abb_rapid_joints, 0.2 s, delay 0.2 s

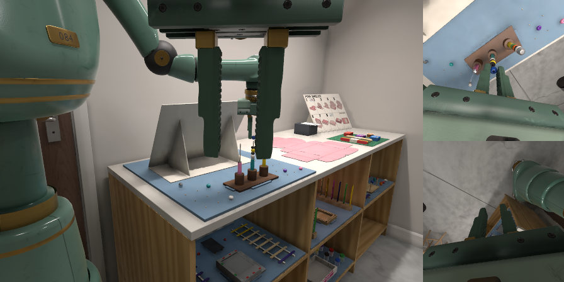R joints 23 6 -19 99 119 165 33, 417 -168 1102, 0 0 -100, -100 -8 0, 26. L joints 23 15 20 64 34 -106 102, 421 476 975, 0 10 -99, 100 4 0, 13. Torso joints 596. Base. Camera 430 -345 1142, -18 96 -23, 98 18 0
T_ROB_R: MoveAbsJ [22.9,6.0,-19.2,99.1,119.3,164.5,33.4], vmax, fine, tool0;
T_ROB_R: g_MoveTo 25.6;
T_ROB_L: MoveAbsJ [22.5,15.4,20.0,63.9,34.3,-106.3,101.8], vmax, fine, tool0;
T_ROB_L: g_MoveTo 13.5;
Set_torso [595.9];
Set_base [0.0,0.0,0.0];

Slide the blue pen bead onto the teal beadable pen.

T_ROB_L: MoveAbsJ [22.8,15.7,19.4,62.1,33.8,-104.4,101.2], vmax, fine, tool0;
T_ROB_L: g_MoveTo 11.1;
Set_base [0.0,0.2,0.0];
